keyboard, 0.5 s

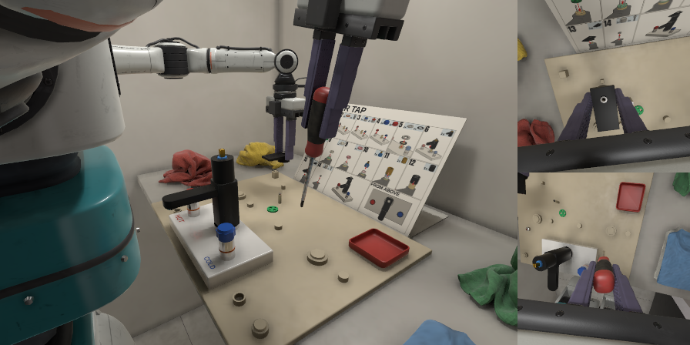R 86 79 389, -11 98 18, 52 21 -83, 29. L 71 249 789, 0 100 0, 53 0 -85, 41. Base. Camera 382, -1 36 93, 100 2 0

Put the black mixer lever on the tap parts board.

R> x28 L> d1 f58 w4 x40
